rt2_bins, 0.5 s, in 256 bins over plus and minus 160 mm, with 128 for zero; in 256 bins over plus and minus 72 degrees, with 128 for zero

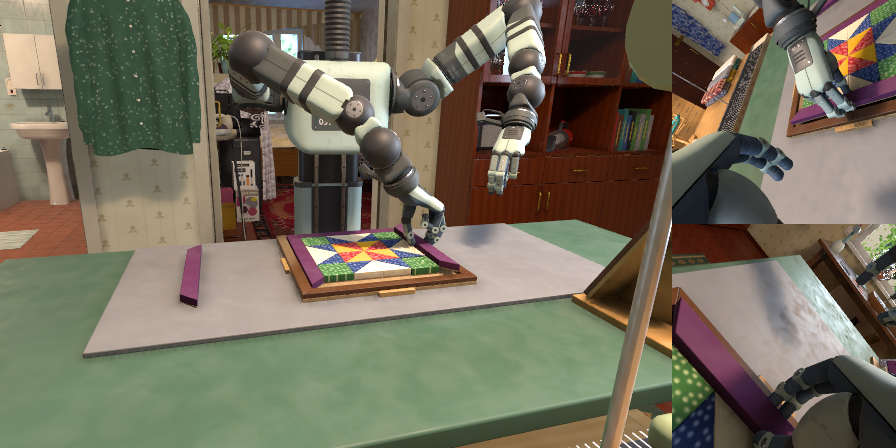R 472 105 40, -2 -1 -100, -12 99 -1, 20, tips 13 23 104, 20 56 106, 5 56 105, -8 36 47. L 449 267 137, 0 0 -100, -78 63 0, 56, tips 13 -5 105, 20 -73 105, 6 -73 105, -9 -34 55. Base. Camera 1228 -172 297, -95 14 -28, 15 99 1

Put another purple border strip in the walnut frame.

0 128 129 127 124 128 128 239 128 126 128 128 129 128 128 129 128 128 128 128 128 128 128 128 128 128 79 128 128 128 128 128 128 128 128 128 128 128 128 128 128 128
